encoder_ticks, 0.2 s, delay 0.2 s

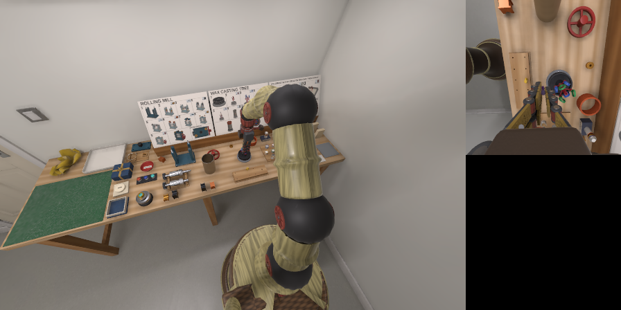R joints 9 19 24 89 0 48 -98, 618 -92 155, -1 0 -100, 100 -3 -1, 7. Torso joints 255. Camera 51 168 890, 59 -19 -79, -30 -95 0
2151,2263,2327,3057,2050,2595,936,7,255

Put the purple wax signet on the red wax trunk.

2164,2341,2286,2951,2049,2659,924,6,255
